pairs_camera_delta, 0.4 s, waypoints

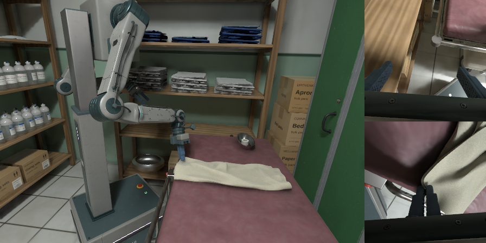R -1 182 981, 14 99 2, 54 -6 -84, 4. L -260 -147 1410, 71 67 22, -1 33 -94, 110. Camera 1199, 2 -94 -33

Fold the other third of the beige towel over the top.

R: position x=-3 y=+0 z=-4 rotation rx=+0.0 ry=-0.1 rz=+0.0 grip=+25 | L: position x=+0 y=+0 z=+0
